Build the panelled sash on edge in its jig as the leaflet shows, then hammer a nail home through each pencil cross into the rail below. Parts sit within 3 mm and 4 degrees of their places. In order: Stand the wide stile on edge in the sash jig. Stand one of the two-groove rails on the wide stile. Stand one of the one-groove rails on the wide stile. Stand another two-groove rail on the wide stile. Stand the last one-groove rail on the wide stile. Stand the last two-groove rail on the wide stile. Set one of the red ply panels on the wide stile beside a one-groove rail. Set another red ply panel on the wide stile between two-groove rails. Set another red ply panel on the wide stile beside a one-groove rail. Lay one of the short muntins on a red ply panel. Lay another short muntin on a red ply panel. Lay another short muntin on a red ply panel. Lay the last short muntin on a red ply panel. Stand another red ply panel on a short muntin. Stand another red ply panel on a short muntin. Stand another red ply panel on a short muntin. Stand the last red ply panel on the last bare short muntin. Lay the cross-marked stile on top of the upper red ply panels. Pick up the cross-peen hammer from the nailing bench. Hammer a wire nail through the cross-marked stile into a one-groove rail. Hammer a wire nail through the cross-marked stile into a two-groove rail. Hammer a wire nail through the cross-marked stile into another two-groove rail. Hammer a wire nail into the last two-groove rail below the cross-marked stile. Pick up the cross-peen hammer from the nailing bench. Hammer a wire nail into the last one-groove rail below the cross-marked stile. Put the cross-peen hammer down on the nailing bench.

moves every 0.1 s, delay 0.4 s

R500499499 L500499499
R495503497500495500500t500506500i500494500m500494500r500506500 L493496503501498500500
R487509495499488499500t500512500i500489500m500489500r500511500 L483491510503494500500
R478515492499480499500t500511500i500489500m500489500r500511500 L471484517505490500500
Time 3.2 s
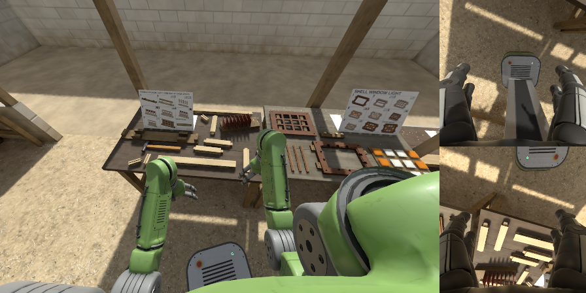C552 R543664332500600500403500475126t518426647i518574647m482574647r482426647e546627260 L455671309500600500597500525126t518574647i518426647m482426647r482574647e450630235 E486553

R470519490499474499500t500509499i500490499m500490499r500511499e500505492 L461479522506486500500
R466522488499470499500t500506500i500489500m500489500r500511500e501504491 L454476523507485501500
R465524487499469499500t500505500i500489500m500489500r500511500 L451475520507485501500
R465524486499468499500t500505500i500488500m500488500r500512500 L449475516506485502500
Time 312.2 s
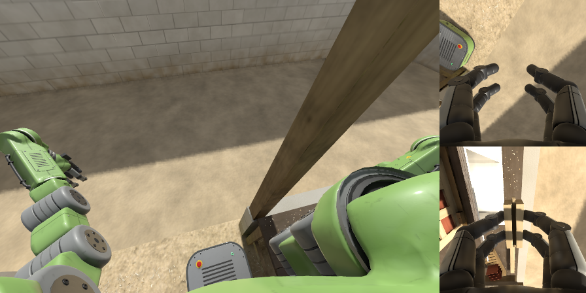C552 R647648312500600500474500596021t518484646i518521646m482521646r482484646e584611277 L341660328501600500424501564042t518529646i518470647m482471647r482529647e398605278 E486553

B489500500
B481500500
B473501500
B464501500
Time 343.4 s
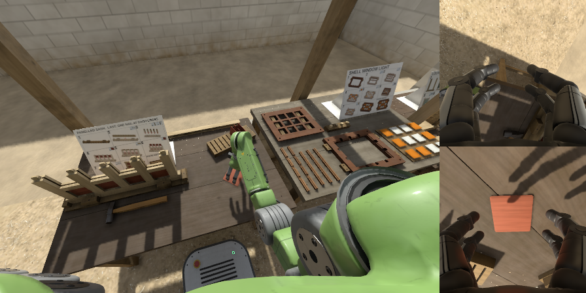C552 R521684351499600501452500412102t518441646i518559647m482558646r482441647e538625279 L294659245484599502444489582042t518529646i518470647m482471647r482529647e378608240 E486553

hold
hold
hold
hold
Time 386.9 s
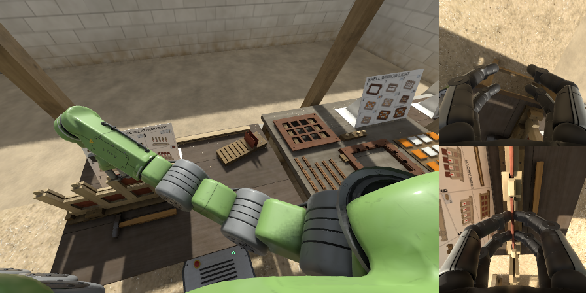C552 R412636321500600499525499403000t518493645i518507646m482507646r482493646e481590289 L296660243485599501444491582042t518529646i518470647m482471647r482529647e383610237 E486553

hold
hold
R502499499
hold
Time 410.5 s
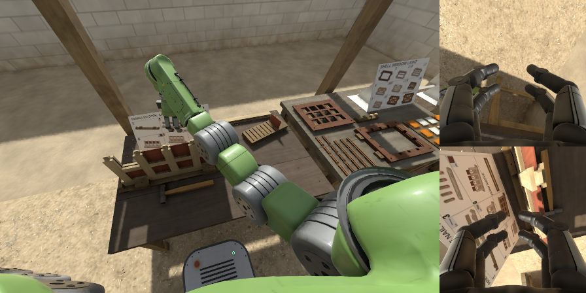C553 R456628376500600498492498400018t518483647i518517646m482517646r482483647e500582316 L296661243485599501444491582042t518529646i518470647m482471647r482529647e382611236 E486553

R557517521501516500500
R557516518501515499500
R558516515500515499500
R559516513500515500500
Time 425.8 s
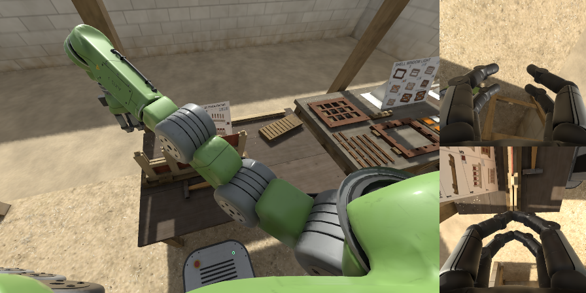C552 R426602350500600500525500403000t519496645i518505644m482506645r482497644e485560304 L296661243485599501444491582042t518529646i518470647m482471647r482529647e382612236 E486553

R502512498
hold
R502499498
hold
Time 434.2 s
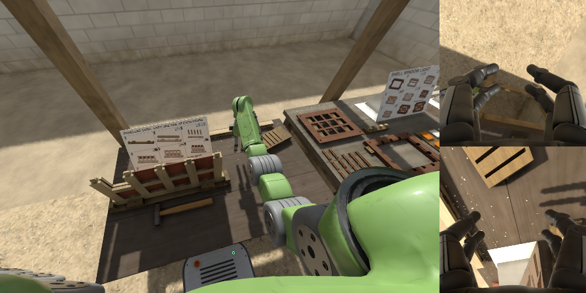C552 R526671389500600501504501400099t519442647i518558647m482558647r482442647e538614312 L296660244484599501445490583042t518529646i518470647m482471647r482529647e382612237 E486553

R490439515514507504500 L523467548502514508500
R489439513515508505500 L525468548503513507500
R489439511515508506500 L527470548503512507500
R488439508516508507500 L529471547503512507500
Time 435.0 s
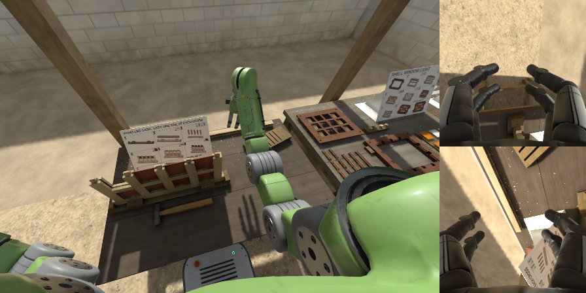C553 R517626401492592538482536408099t519442647i518558647m482558647r482442647e536607311 L311637279465593515480477595042t518529646i518470647m482471647r482529647e394622250 E486553

R492462491515506510500 L534475546504510505500
R496476493510504507500 L535476546504510505500
L537476546505511505500
R501498499 L537476545505510504500
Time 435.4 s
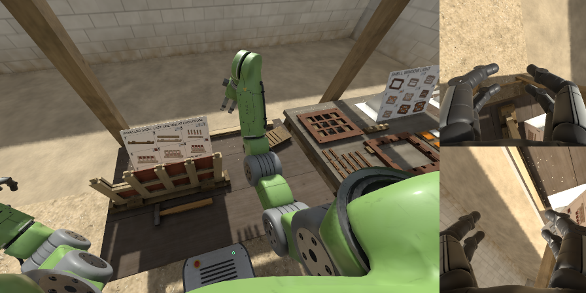C553 R511603401485577561464554424099t519442647i518558647m482558647r482442647e534608309 L324626299460588525497471596042t518529646i518470647m482471647r482529647e399623257 E486553

L537476545505510504500
L538476544505510504500
L539477543505510504500
L539477542505509504500
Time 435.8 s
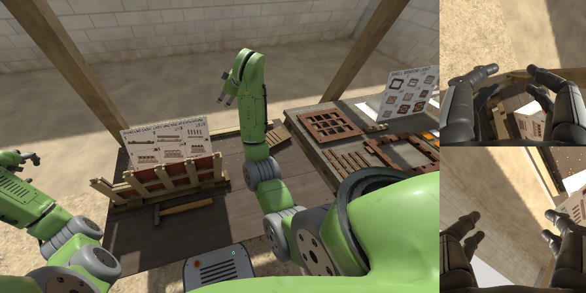C553 R510596400483571569458558430099t519442647i518558647m482558647r482442647e533609307 L338617319459583536513466593042t518529646i518470647m482471647r482529647e405622265 E486553

L540477542506510504500
L540478540506510504500
L539479538506509504500
L535481532505508503500
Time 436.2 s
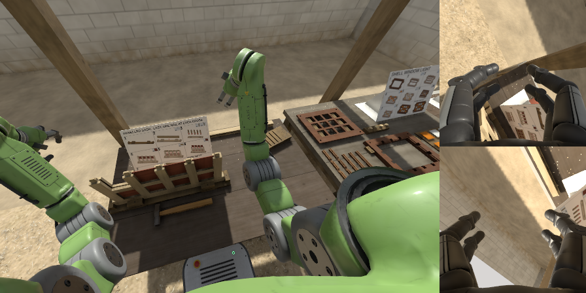C553 R510596399483571568458558430099t519442647i518558647m482558647r482442647e533609307 L353607337459578547527461588042t518529646i518470647m482471647r482529647e410620274 E486553

L528486524504506502500
L518491514503504501500
L508495506
hold
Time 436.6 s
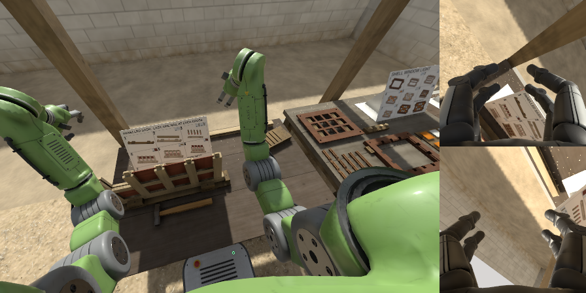C553 R510596399483571568458558430099t519442647i518558647m482558647r482442647e533609307 L368599353462572557540457581042t518529646i518470647m482471647r482529647e416617282 E486553

hold
hold
hold
hold
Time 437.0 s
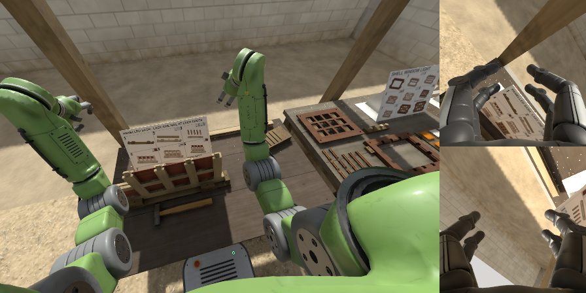C553 R510596399483571568458558430099t519442647i518558647m482558647r482442647e533609307 L373597358463571560543456578042t518529646i518470647m482471647r482529647e418616284 E486553

R500500500
hold
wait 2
B499503500
B495511500
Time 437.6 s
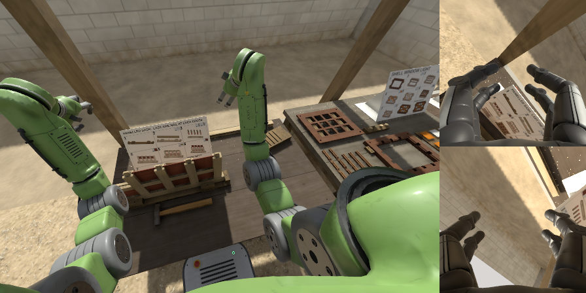C553 R509597400483571568458558430099t519442647i518558647m482558647r482442647e533609307 L373597358463571561543455578042t518529646i518470647m482471647r482529647e418617284 E486553

B490522499
B484535499
B480545499
B476553499
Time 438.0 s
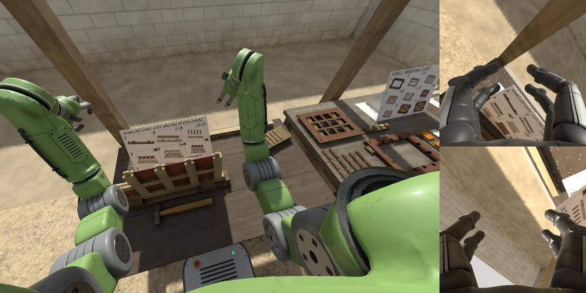C553 R509597399482571568458557430099t519442647i518558647m482558647r482442647e532609306 L373597357463571560543456578042t518529646i518470647m482471647r482529647e417616283 E486553

B473558499
B472561499
B473560499
B474557499
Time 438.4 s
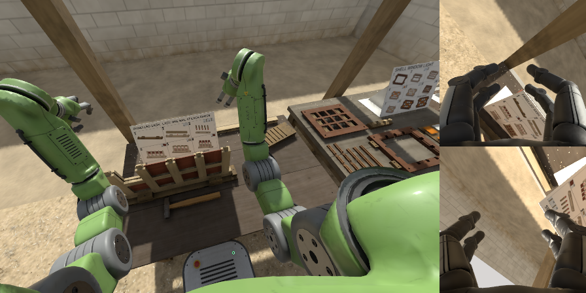C553 R509596399483571568459558430099t519442647i518558647m482558647r482442647e532609306 L372597357463571560543455578042t518529646i518470647m482471647r482529647e417617283 E486553

B477551499
B480543499
B485534500
B490522500
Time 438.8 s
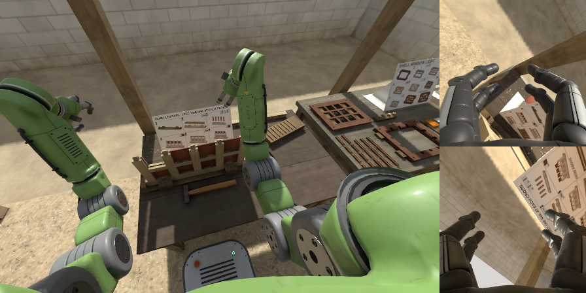C552 R510597400483571568459558430099t519442647i518558647m482558647r482442647e534609307 L373597358463571561543455578042t518529646i518470647m482471647r482529647e419617284 E486553

B496510500
B499504500
B501507500
B501515500
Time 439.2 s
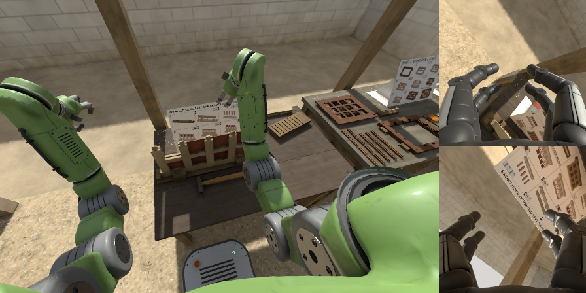C552 R510596400483571569459558430099t519442647i518558647m482558647r482442647e535610308 L374597358464571561543455578042t518529646i518470647m482471647r482529647e420617285 E486553

L496500496500500500500 B500522500
B500529500
B500534500
B500540500
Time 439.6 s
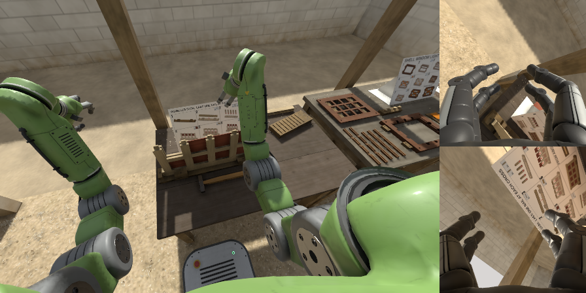C553 R509597400482571568458557429099t519442647i518558647m482558647r482442647e531609306 L372596358463571560544456578042t518529646i518470647m482471647r482529647e416616283 E486553

B500545500
B501550499
B501554499
B500557500
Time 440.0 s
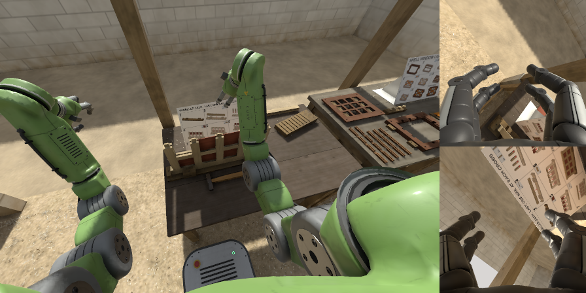C552 R509596400483571568459558430099t519442647i518558647m482558647r482442647e533609307 L373597358463571560543456578042t518529646i518470647m482471647r482529647e418617284 E486553

B500561500
B501564500
B501566500
B500568500
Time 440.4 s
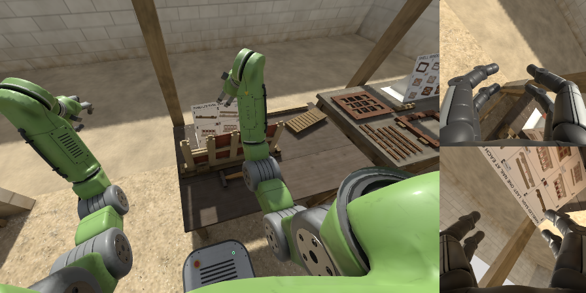C553 R509597400483571568458558430099t519442647i518558647m482558647r482442647e533609306 L373597358463571560543456579042t518529646i518470647m482471647r482529647e418616283 E486553

B500569500
L500499498 B501568500
B501569500
B501568500
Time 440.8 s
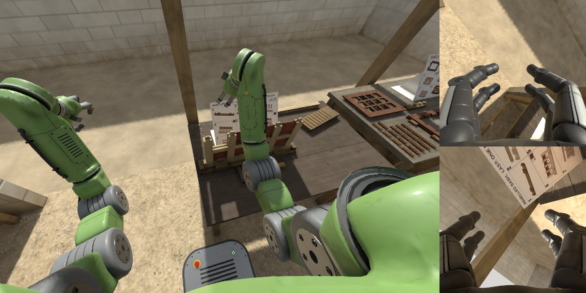C553 R509597400483571568458558430099t519442647i518558647m482558647r482442647e533609307 L373597358463571560543456578042t518529646i518470647m482471647r482529647e418617283 E486553

B500567500
B500563500
B500561499
B501558500
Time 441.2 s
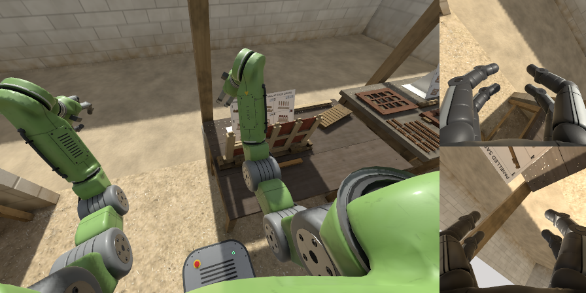C553 R509597400483571568458558430099t519442647i518558647m482558647r482442647e533609307 L373597358463571560543456578042t518529646i518470647m482471647r482529647e418617283 E486553

B501555500
B501550500
B500545499
B500539500
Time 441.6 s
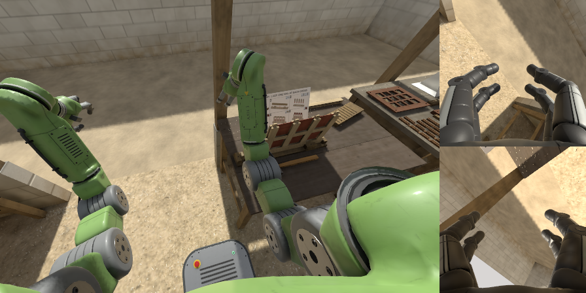C553 R510596400483571568459558430099t519442647i518558647m482558647r482442647e534609307 L373597358463571560543456578042t518529646i518470647m482471647r482529647e419617284 E486553

B500534500
B500528500
B500522500
B500515500
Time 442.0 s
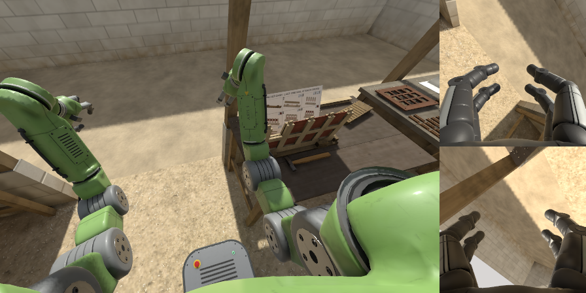C553 R510597400483571568459558430099t519442647i518558647m482558647r482442647e534609307 L373597358463571560543456578042t518529646i518470647m482471647r482529647e419616284 E486553

B501509500
hold
B502501500
B504500500
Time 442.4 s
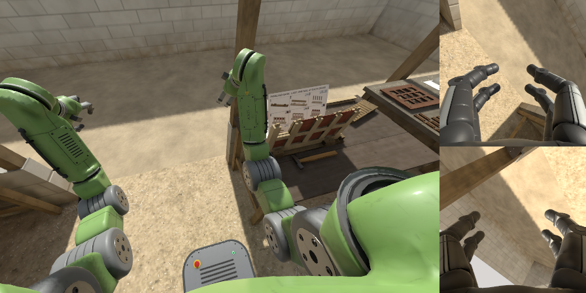C552 R510597400483571568459558430099t519442647i518558647m482558647r482442647e534609307 L373597358463571560543456578042t518529646i518470647m482471647r482529647e419616284 E486553

B506500499
B509501499
B512501499
B515501499
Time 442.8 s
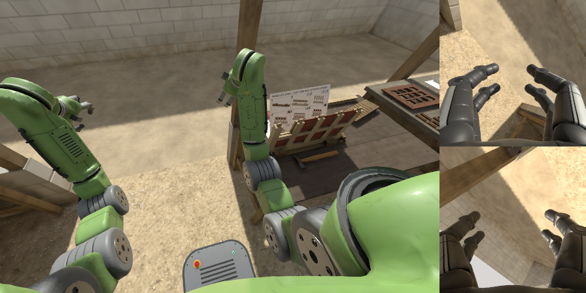C553 R510597400483571568458558430099t519442647i518558647m482558647r482442647e533609307 L373596358463571560544456578042t518529646i518470647m482471647r482529647e418617284 E486553

B516501499
B519502499
B521502499
B524502499
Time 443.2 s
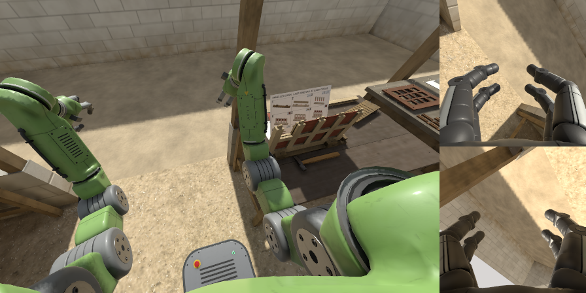C552 R509597400483571568459558430099t519442647i518558647m482558647r482442647e533609307 L373597358463571560543456578042t518529646i518470647m482471647r482529647e418617284 E486553

B526502498
B529503498
B530503498
B533503498
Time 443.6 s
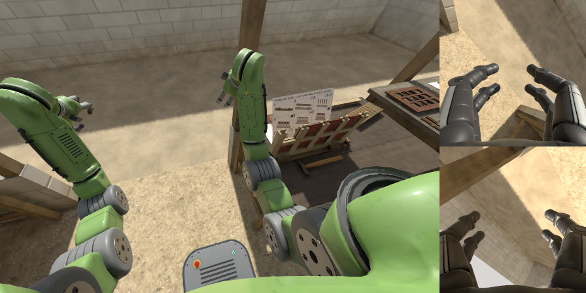C552 R509597400483571568458558430099t519442647i518558647m482558647r482442647e533609307 L373597358463571560543456578042t518529646i518470647m482471647r482529647e418617284 E486553

B535503498
B537503498
B539504498
B541504497
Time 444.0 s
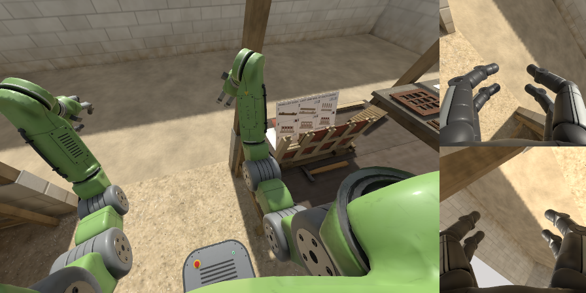C553 R509597400483571568458558430099t519442647i518558647m482558647r482442647e533609307 L373597358463571560543456578042t518529646i518470647m482471647r482529647e418616284 E486553

B543504497
B545504497
B546504497
B548504497
